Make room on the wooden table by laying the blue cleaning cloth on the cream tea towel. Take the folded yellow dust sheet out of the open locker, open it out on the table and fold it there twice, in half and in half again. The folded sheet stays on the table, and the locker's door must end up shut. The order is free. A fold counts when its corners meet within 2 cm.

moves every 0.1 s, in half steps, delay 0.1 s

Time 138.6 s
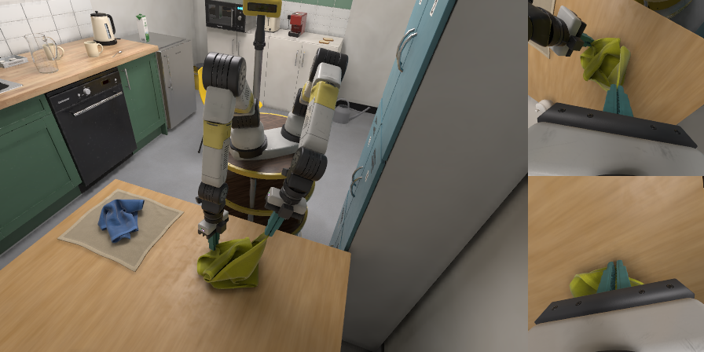C538 R471718412498600495553505585006e480566440 L517669391470595494595530493002e556566473

hold
hold
R497480504e517490508 L504492499498490502500
R493456507e519468526 L508484497498480502500
R483428508496496502500 L509476495498470502500
R471410508494494503500 L509472493496464502500
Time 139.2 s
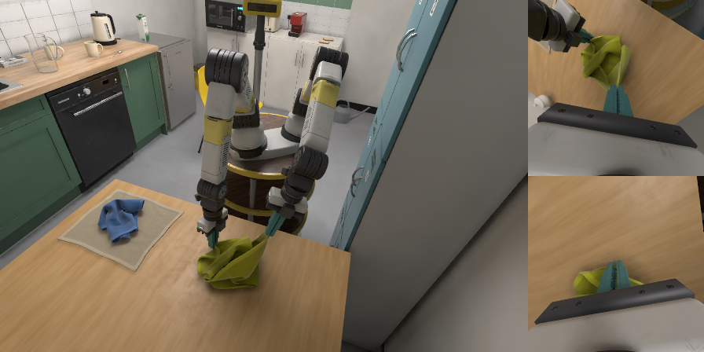C538 R469712412497600495552506585006e481559446 L518667390470595490595531502002e556563476

R463406507492492503500 L513472492496462501500
R458412505492490503500 L513472492496464501500e481480523
R464430503492492503500 L511478495496470501500e482486516
R476452503494494503500 L508484497498480502500e489492509
R488476504 L506492499498490502500e496498502
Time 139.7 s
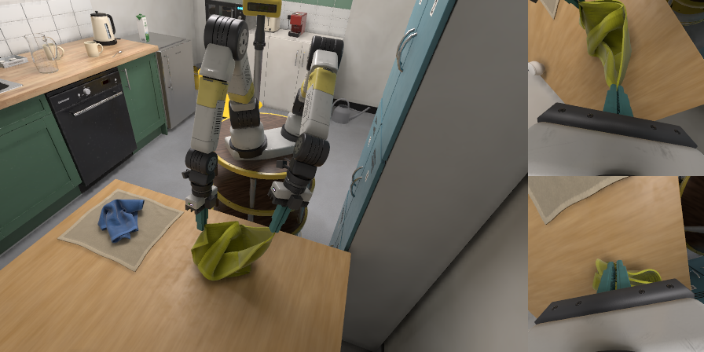C538 R460691413496599488546512588006e479547462 L521661388473594479590532528002e552558481

L502494500498496500500e500500498
hold
hold
hold
hold
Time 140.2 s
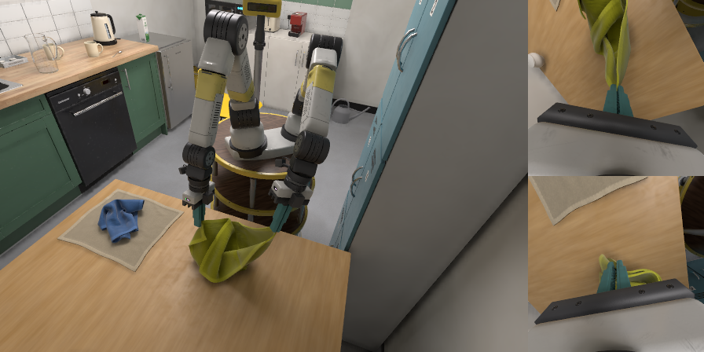C538 R459688413495599487545513588006e478545465 L521660387474594477589533532002e552557482

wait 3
R493474491496498502500 L499486492498492500500
R483450478494498503500 L497470480496486501500
R472424467494496503500 L494450469494478499500
R464404456492496503500 L491440459492472499500
R459392451490496501500 L489430447490466499500
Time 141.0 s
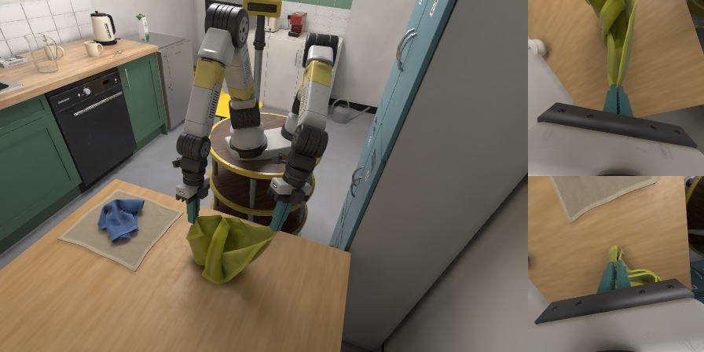C538 R454676407494598484543517589006e478542470 L520653382477593471584534542002e549557483

R459390447490494501500 L490426439488462500500
R458392439490494503500 L489426431484462502500
R459396433488494504500 L488432425483464506500
R458402425486496504500 L485438417478470515500
R457406417483496506500 L483446411473476524500
